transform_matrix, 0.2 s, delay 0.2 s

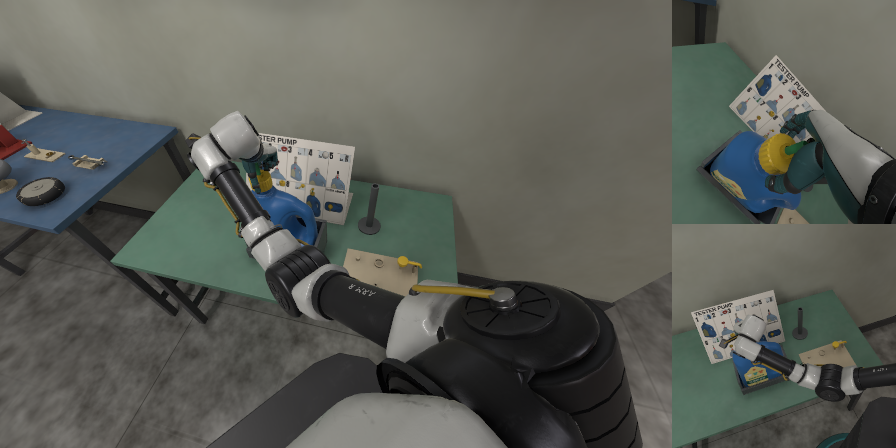R 643 -220 326, -1 0 -100, 81 -59 -1, 69, tips 15 5 125, 24 89 126, 6 89 126, -10 40 66, -21 39 59. Base. Head -36 49. Camera 60 -48 804, 52 -39 -76, -59 -81 1
matrix: 0.585 0.811 -0.007 0.643 0.811 -0.585 -0.001 -0.220 -0.005 -0.005 -1.000 0.326; gripper: 0.069; thumb: 0.015 0.005 0.125; index: 0.024 0.089 0.126; middle: 0.006 0.089 0.126; ring: -0.010 0.040 0.066; little: -0.021 0.039 0.059
base: 0.000 0.000 0.000
head: -0.634 0.855

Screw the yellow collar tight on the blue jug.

matrix: -0.239 0.971 -0.001 0.643 0.971 0.239 0.000 -0.219 0.000 -0.001 -1.000 0.326; little: -0.022 0.039 0.059
